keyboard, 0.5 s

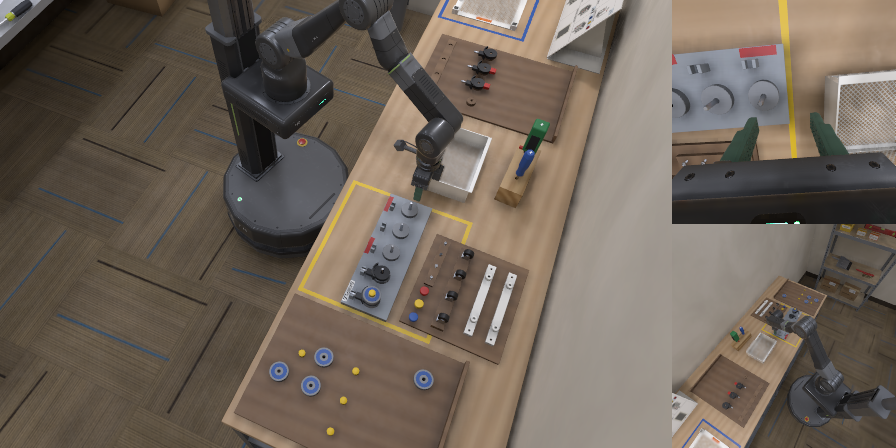R 252 1301 882, 0 100 0, 40 0 92, 61. Base. Camera 2189, 0 86 50, 100 0 0

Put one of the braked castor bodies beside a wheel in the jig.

> d56 f3 w108
